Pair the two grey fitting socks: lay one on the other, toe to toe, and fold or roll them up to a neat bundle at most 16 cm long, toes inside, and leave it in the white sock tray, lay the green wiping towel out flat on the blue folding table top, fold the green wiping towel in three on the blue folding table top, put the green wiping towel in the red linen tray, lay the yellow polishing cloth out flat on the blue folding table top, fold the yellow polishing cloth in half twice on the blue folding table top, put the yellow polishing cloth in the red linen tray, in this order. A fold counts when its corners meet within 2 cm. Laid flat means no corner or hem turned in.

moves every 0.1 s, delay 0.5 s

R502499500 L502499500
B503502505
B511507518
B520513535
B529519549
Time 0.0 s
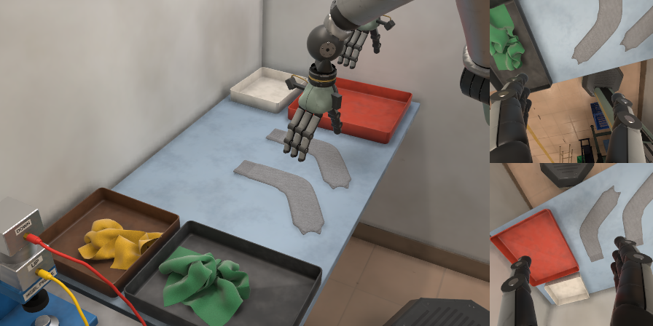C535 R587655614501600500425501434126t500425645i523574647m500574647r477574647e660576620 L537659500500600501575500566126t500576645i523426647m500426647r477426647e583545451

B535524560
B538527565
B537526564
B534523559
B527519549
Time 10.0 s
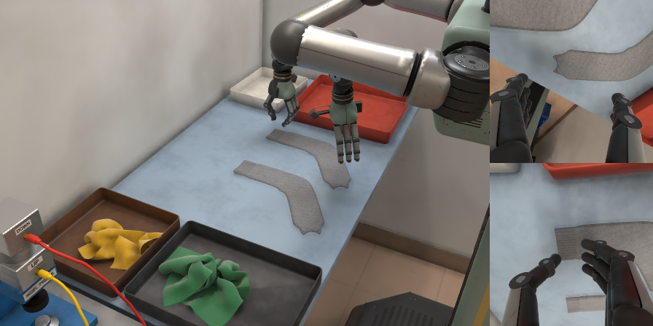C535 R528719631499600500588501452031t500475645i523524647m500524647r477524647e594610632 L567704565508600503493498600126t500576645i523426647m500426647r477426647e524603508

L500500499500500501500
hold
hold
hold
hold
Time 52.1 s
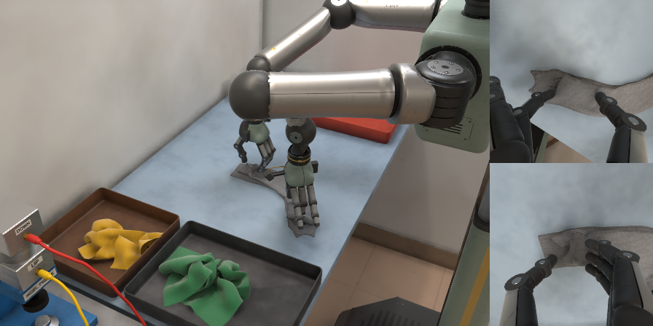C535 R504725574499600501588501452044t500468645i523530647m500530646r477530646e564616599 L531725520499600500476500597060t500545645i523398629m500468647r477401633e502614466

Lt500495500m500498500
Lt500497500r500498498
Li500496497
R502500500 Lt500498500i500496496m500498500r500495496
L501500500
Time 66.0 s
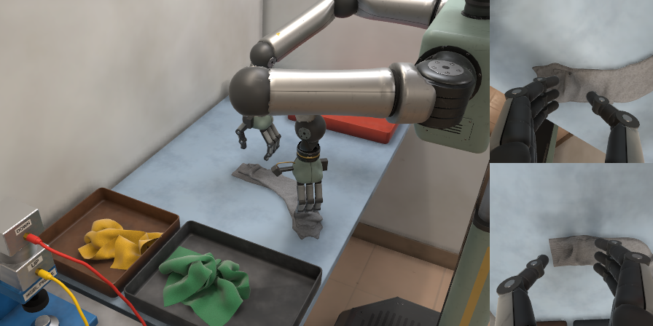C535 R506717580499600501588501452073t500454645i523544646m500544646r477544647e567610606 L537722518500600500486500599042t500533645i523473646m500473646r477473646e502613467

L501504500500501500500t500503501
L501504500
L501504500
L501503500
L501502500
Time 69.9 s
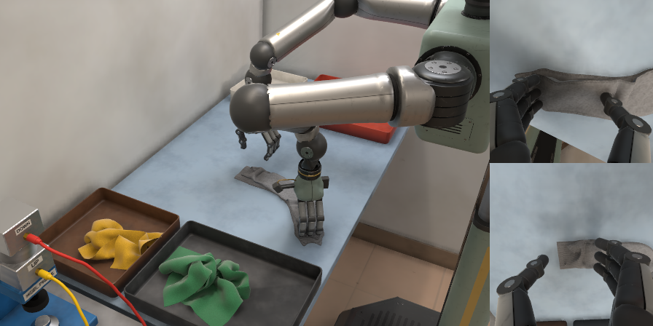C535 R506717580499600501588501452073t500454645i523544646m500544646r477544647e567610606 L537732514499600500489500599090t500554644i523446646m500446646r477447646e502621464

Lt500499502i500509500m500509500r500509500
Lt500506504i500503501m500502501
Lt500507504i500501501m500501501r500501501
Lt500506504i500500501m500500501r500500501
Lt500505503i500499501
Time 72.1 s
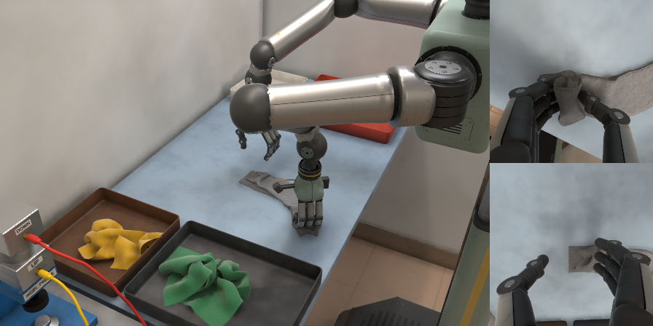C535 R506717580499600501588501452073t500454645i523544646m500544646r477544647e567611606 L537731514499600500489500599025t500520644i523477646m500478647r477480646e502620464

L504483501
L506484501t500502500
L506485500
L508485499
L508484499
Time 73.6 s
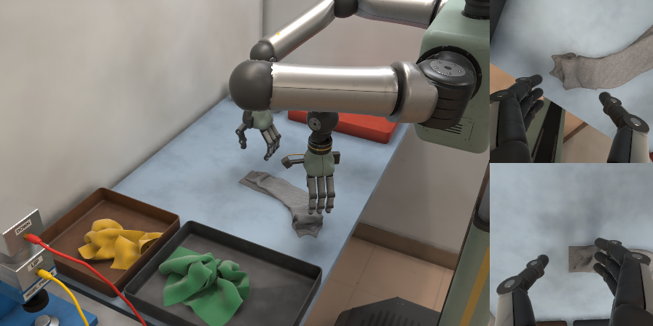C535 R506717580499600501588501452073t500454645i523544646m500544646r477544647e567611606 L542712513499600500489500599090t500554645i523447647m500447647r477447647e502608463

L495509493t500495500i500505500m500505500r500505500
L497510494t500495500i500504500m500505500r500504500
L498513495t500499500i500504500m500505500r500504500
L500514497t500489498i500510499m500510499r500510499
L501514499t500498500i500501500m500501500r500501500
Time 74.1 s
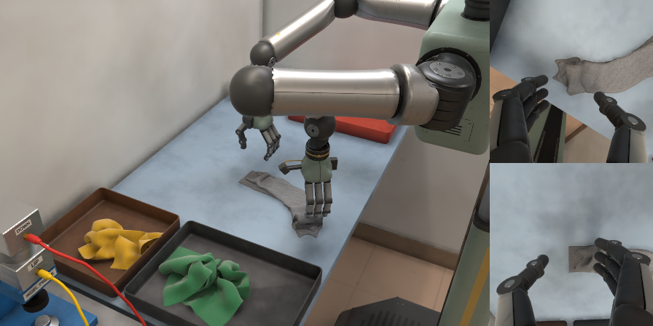C535 R506717580499600501588501452073t500454645i523544646m500544646r477544647e568611606 L539716509499600500489500599066t500543645i523460647m500460647r477460647e503610458

L501514500m500498500
L501514500
L501514500
L501514499
L501511500
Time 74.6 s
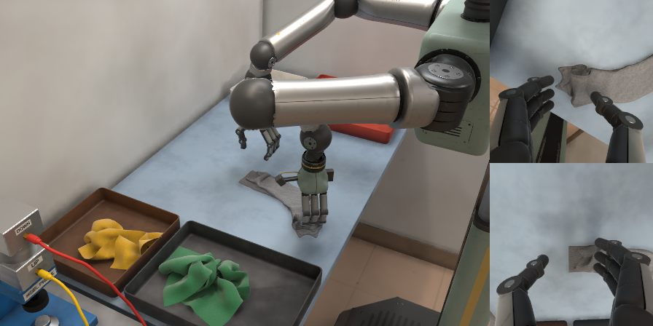C535 R506717580499600501588501452073t500454645i523544646m500544646r477544647e568611606 L538723507499600500489500599052t500537644i523467646m500467646r477467646e503615456

L501508500
L501504500
hold
hold
hold
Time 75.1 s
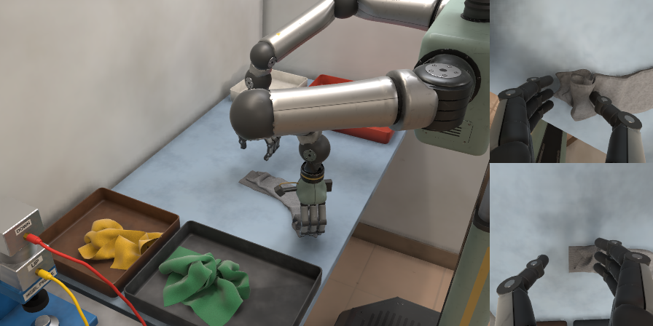C535 R506717580499600501588501452073t500454645i523544646m500544646r477544647e568611606 L538731507500600500489500599057t500538645i523464647m500463647r477464647e503620457

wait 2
L502501501
hold
L501501500
L501501500t500501499
L501501500
L501501500
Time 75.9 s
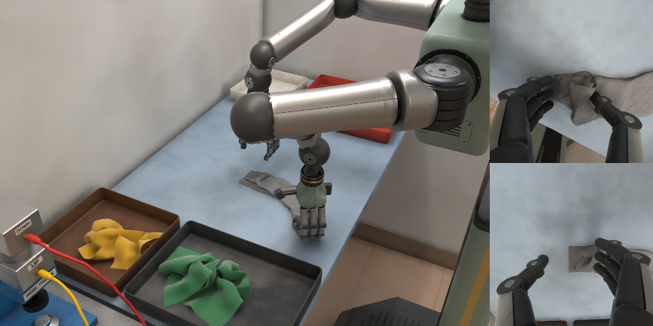C535 R506717580499600501588501452073t500454645i523544646m500544646r477544647e568611606 L538732507499600500489500599057t500538645i523464647m500463647r477464647e503622457

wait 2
L501500501t500497501i500504500m500504500r500504500
L501500503t500495501i500505500m500505500r500505500
L501500505i500505500m500505500r500505500
L501501505t500496501i500505500m500505500r500505500
L501501505t500496500i500505500m500505500r500505500
L501501505t500495500i500505500m500505500r500505500
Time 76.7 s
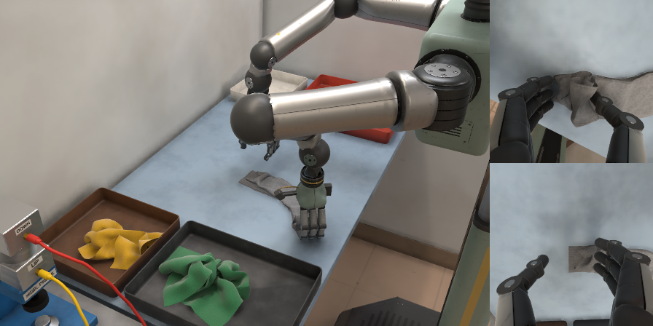C535 R506717580499600501588501452073t500454645i523544646m500544646r477544647e568611606 L538732507499600500489500599058t500539644i523464647m500463647r477464647e503622456

L500501505t500496500i500506500m500505500r500505500
L500501505t500496501i500506500m500505500r500505500
L501501505t500496501i500506500m500505500r500505500
L501501505t500497501i500506500m500505500r500505500
L500501505t500497501i500506500m500505500r500505500
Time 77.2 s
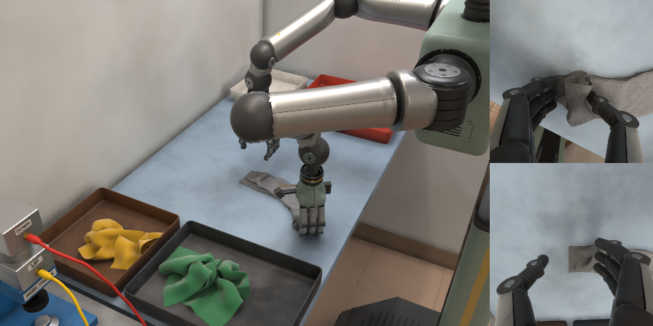C535 R506717580499600501588501452073t500454645i523544646m500544646r477544647e568611606 L538732509499600500489500599043t500531645i523471647m500471647r477471647e503622459

L501501505t500497501i500506500m500505500r500505500
L501501504t500497501i500506500m500505500r500505500
Lt500497501i500506500m500505500r500506500
Lt500497501i500506500m500505500r500506500
Lt500497501i500506500m500506500r500506500
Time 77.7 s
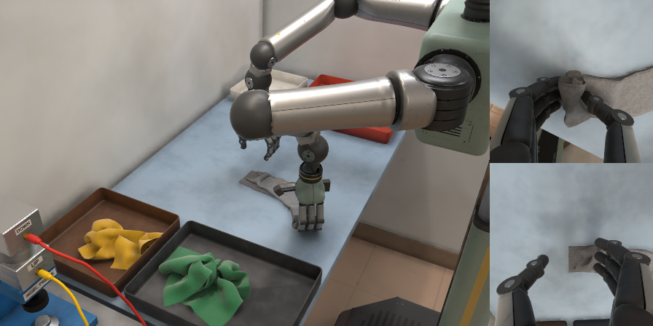C535 R506717580499600501588501452073t500454645i523544646m500544646r477544647e568611606 L538732512499600500489500599027t500522644i523479647m500477647r477477647e503622461

Lt500496501i500506500m500506500r500506500
Lt500496500i500507499m500506499r500506499
Lt500501500i500507499m500506499r500506499
Li500507499m500506499r500506499
Lt500501500i500506500m500506500r500505500
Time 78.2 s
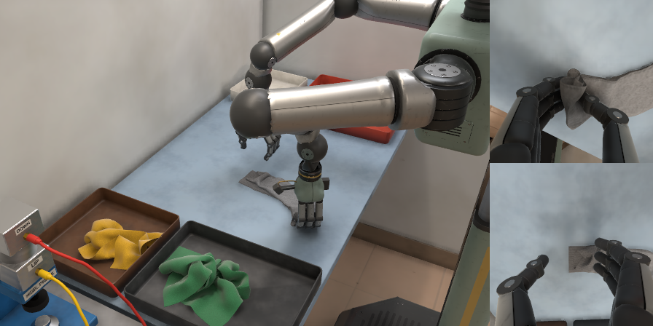C535 R506717580499600501588501452073t500454645i523544646m500544646r477544647e568611606 L537732513499600500489500599015t500517644i523486647m500484647r477485647e503622462

Li500506500m500506500r500505500
Li500506499m500507499r500505500
Lm500508499r500506500
Lm500508499r500506500
Lt500496499i500504498m500505498r500503498
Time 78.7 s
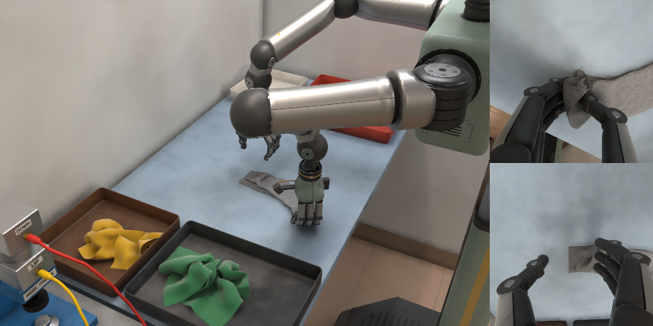C535 R506717580499600501588501452073t500454645i523544646m500544646r477544647e568611606 L537732513499600500489500599009t500518645i523495648m500491648r477493647e503622462

Lt500490497i500507497m500507496r500505497
Lt500485495i500509496m500510495r500507496
R502499502 L501499501499499500500t500485494i500509496
R502498503 L501495501499497500500
R502498504 L501490503500494500500
R502497505 L501485505500493500500
R502497505 L501484506499492500500t500486495
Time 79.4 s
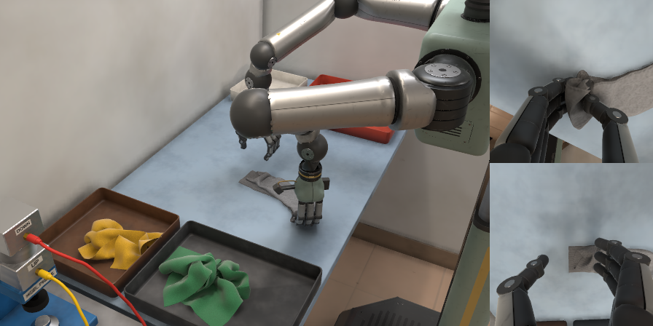C535 R506717580499600501588501452073t500454645i523544646m500544646r477544647e568611606 L537732513499600500489500599007t500517645i523498647m500493648r477497647e503622462

R502498506 L501484507499491500500
R503499506 L502485509500491500500
R502498506 L502486511500492500500
R502497505 L502487512500493500500
R502498506 L501488512500493500500
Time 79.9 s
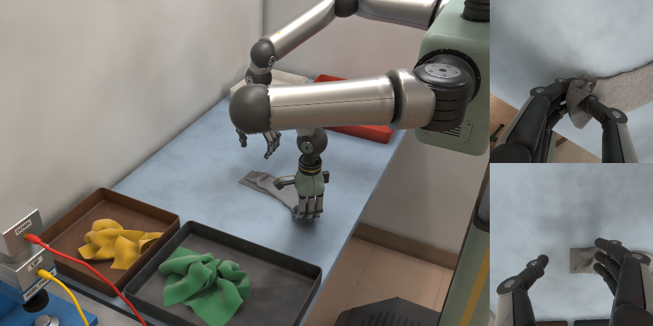C535 R506716582499600501588501452073t500454645i523544646m500544646r477544647e568610608 L537727515499600500478500598007t500517645i523501646m500492648r477498646e502619463

R502498506 L501489514500492500500
R502498505 L501490515500492500500
R502497505 L501492516500492500500
R502497506 L499494516500491500500
R502497507 L498496517500491500500
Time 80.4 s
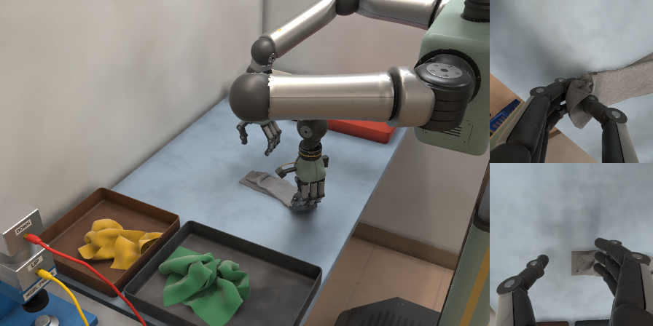C535 R507716585499600501588501452073t500454645i523544646m500544646r477544647e569610609 L538720520500600499464500593007t500517645i523501646m500492648r477498646e502615467

R502498506 L497497517500492501500
R502498506 L496498516500492500500
R502498505 L494498516500492500500
R502497505 L493499515500492500500e502498511
R503497505 L493499514500492500500
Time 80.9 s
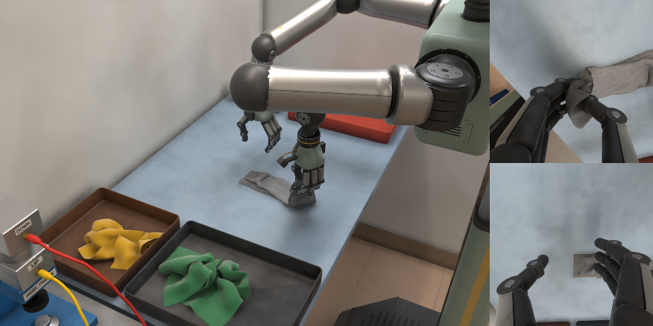C535 R507715588499600501588501452073t500454645i523544646m500544646r477544647e570609611 L537716529500600499449501586007t500516645i523501646m500492648r477498646e503613474

R503497506 L492500514500493501500
R502497506 L492501514500494501500
R502498505 L492504512500494500500
R502498505 L492507511500495500500
R502498505 L493510510500496500500
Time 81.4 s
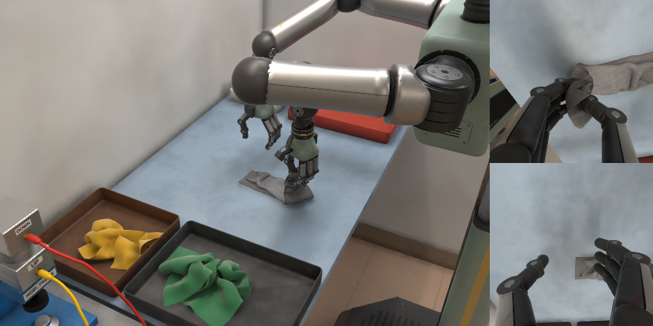C535 R508714591499600501588501452073t500454645i523544646m500544646r477544647e572609613 L534716537500600499437501577007t500516645i523501646m500492648r477498646e504613480

R502498506 L493511509501496500500
R502498506 L494512508501496501500
R501497506 L495513507500496501500
R501497505 L495514506500495500500
R502498505 L496514505500495500500
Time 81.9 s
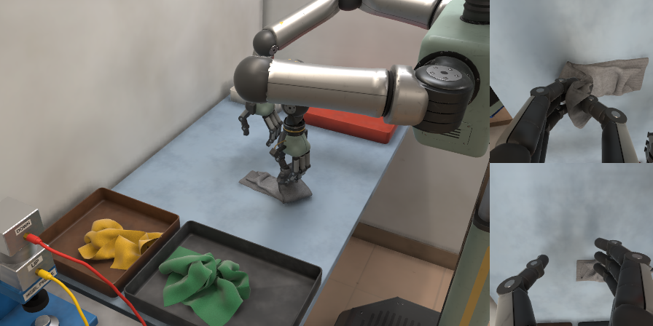C535 R508713594499600501588501452073t500454645i523544646m500544646r477544647e573608615 L529719544500600498429501571006t500516645i523501646m500492648r477498646e505615485

R502498504 L498512504500496500500
R501498503 L499508503
L500504500501499501500
hold
hold
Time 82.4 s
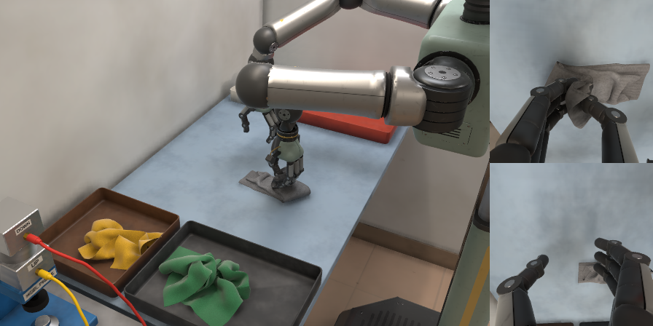C535 R509712597499600501588501452073t500454645i523544646m500544646r477544647e574608616 L526726548500600498424501565006t500516645i523501646m500492648r477498646e505621488

L501499500500500500500
hold
Lt500492497i500498500m500505497r500499499
Lt500504499i500483501m500491498r500485500
Lt500512500i500477500m500484498r500476500
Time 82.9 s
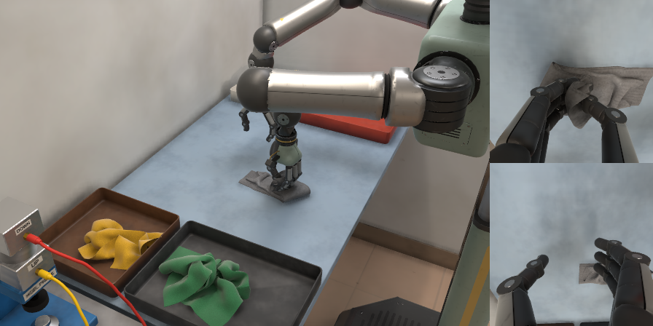C535 R509712598499600501588501452073t500454645i523544646m500544646r477544647e574607617 L525729549500600499422500563006t500516645i523501646m500492648r477498646e506623489

Lt500515500i500473500m500481498r500477500
Lt500515500r500483500
Lt500507500i500490500m500492500r500492500
Lt500502500
hold
hold
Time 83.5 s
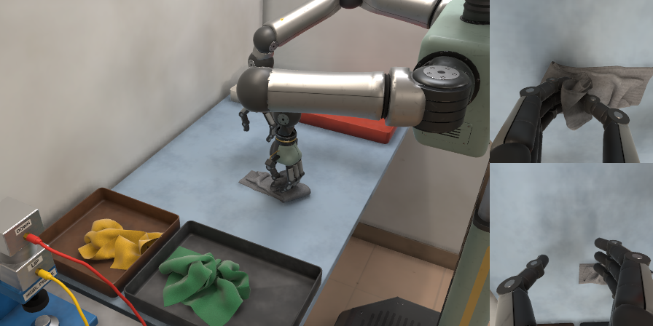C535 R509712598499600501588501452073t500454645i523544646m500544646r477544647e574607617 L525729549500600499422500563027t500524645i523482646m500479646r477480646e506622489

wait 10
L500500499
hold
hold
L501499499
hold
hold
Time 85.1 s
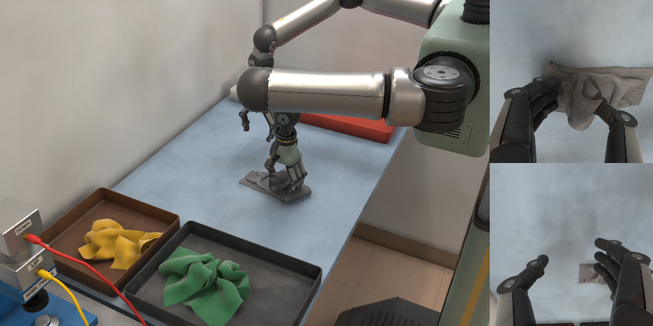C535 R509712598499600501588501452073t500454645i523544646m500544646r477544647e574607617 L525729549500600499422500563041t500530645i523472646m500472646r477472646e506623489

L503497498
L506495497
L508493495
L509491493
L510489493
L510489493e500492498
L509489492
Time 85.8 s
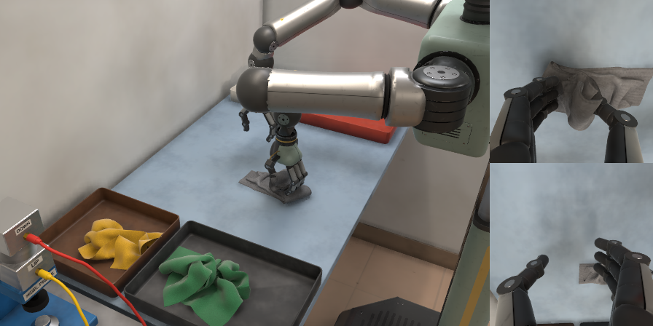C535 R509712598499600501588501452073t500454645i523544646m500544646r477544647e574607617 L526728548500600499422500563041t500530645i523472646m500472646r477472646e505622488

L508489492
L506488492
L502486493
L499485493
L498485494
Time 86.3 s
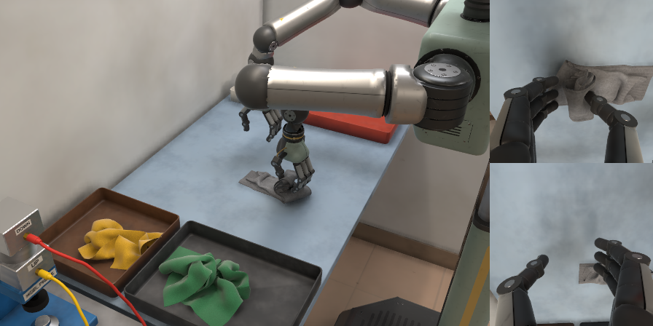C535 R508712598499600501588501452073t500454645i523544646m500544646r477544647e574606616 L530722544500600499422500563041t500530645i523472646m500472646r477472646e505618486

L497485495
L496486495
L496488496e500488496
L497491497
hold
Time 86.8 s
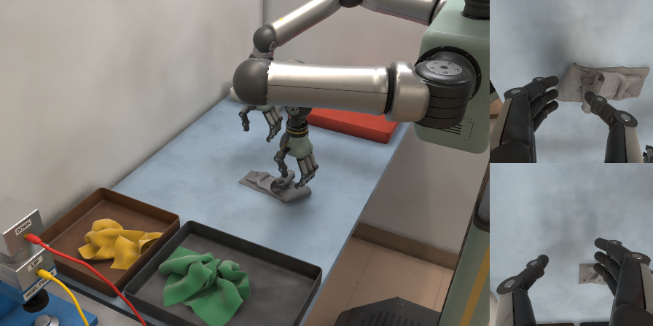C535 R509712598499600501588501452073t500454645i523544646m500544646r477544647e574606616 L531716541500600499422500563041t500530645i523472646m500472646r477472646e504614481

L500498499
hold
hold
R503498500 L498500504499500499500t500499500i500501500m500501500r500501500
R506498501 L494500508499499499500t500496500i500504500m500505500r500504500
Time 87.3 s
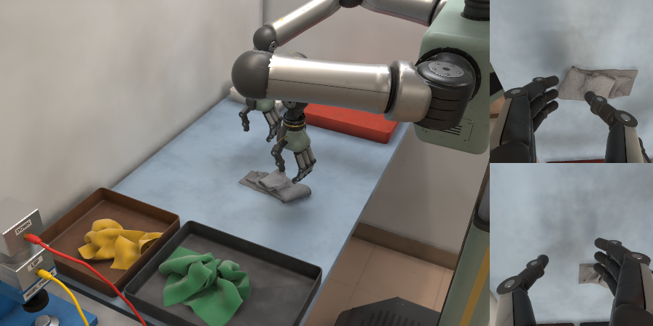C535 R509712598499600501588501452073t500454645i523544646m500544646r477544647e574607616 L529710539500600499422500563041t500530645i523472646m500472646r477472646e503609479

R509497502 L489500512499498499500e502498510
R510496502 L486500515499498499500t500496500i500504500m500505500r500504500
R511496501 L485500516499498499500t500496500i500504500m500504500r500504500
R511496501 L485502515499498499500t500499500i500499500m500500501r500499500
R511497501 L485503515499498499500t500496499i500501500m500502500r500501500
R511497500 L485504515499498499500t500499500m500501500
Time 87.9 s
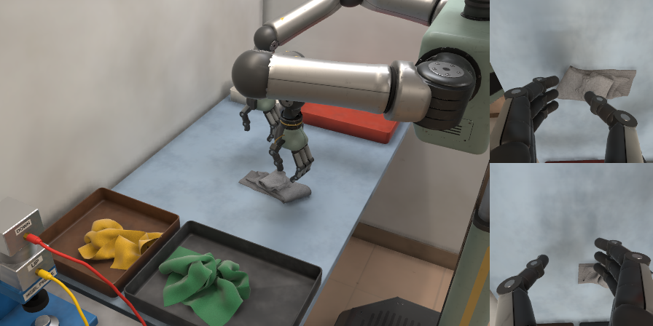C535 R510712598499600501588501452073t500454645i523544646m500544646r477544647e575606618 L527711541501600498422502562037t500529645i523474646m500474646r477474646e504609481

R511497500 L485505515499498498500i500501500r500501500
R511497500 L485506514500498498500t500495499i500503500m500504499r500503500
R511497501 L485506514500497499500t500490497i500505499m500506498r500505499
R510497501 L486506513499498499500t500500501i500500501m500501500r500500501
R510497501 L487507513499499499500t500501500i500500501r500500501
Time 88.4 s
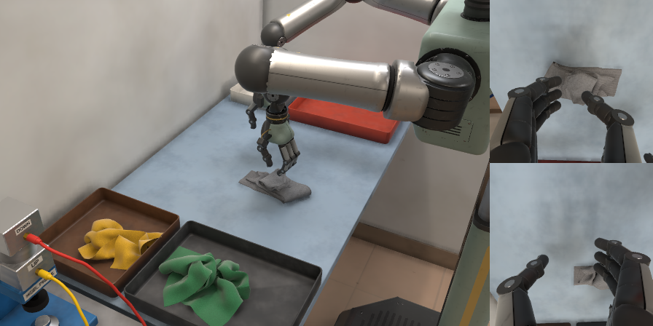C535 R515710599499600501588501452073t500454645i523544646m500544646r477544647e579604623 L518712550504600496419506559029t500524644i523476646m500477647r477476646e505610488

R510498501 L487508513499499499500t500504502i500499501m500497501r500499501
R511498500 L487510512499500498500
R511497500 L487512511
R511496501 L489515510499500499500
R510496501 L492517508499500499500
